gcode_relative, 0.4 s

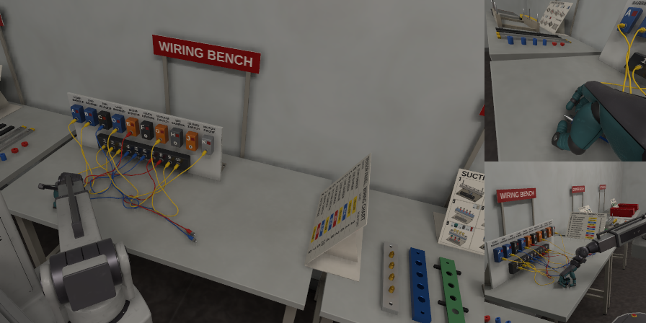R 295 646 -4, -32 25 -91, 60 80 1, 8, tips 18 28 104, 18 67 104, 7 34 78, -8 30 70, -17 30 62. Base. Camera -210 -567 1047, 68 44 -58, 58 -81 6

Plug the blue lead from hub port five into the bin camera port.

G91 G1 X5.0 Y-3.7 Z1.5 A0.0 B0.0 C0.0 S4.0
M100 (thumb) 0.0 5.4 -1.8
M100 (index) 0.0 -4.4 -1.6
M100 (middle) -0.7 1.2 4.9
M100 (ring) -0.2 1.1 3.9
M100 (little) -0.2 1.9 3.8
